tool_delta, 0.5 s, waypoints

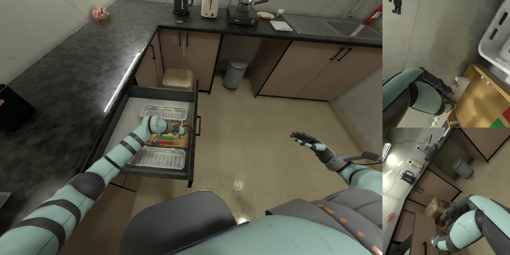R 424 410 229, -91 0 42, 38 43 82, 30, tips 13 18 104, 18 61 105, 3 61 106. L -30 608 350, 6 92 38, -100 6 1, 2, tips 13 -32 105, 19 -46 106, 4 -48 105. Base. Camera 683, 4 84 54, 100 -5 0

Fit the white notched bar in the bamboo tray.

R500500500500500500501t500500500i500501500m500500500 L513501514502501495498t503484494i498511496m499504498 B500500500
